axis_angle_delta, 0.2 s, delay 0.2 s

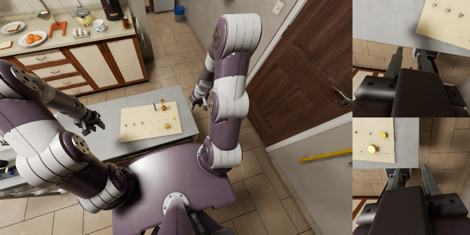R 380 -246 1052, 8 5 -100, 15 -99 -4, 43. L 384 306 1068, 0 0 -100, 0 -100 0, 37. Base. Camera 4 -21 1713, 45 -12 -89, -27 -96 0

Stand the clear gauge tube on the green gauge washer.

right position: 0.0 0.1 0.0; rotation: -0.98 -0.16 0.12 0.1
left position: 0.0 0.1 0.0; rotation: -0.98 -0.13 0.14 0.1
base: 0.1 -1.8 0.0
